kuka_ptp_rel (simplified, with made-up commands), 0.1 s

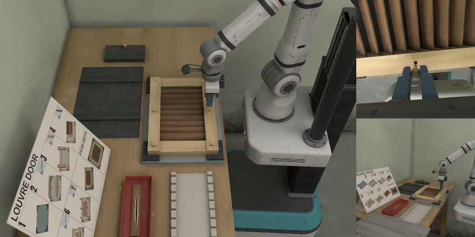R joints -21 -10 140 0 50 18, 316 99 85, 0 0 -100, 5 -100 0, 13. Torso joints 380. Base. Camera 374 1135 1175, 3 -66 -75, -100 -5 0

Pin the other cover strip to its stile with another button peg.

GRIP(0.4)
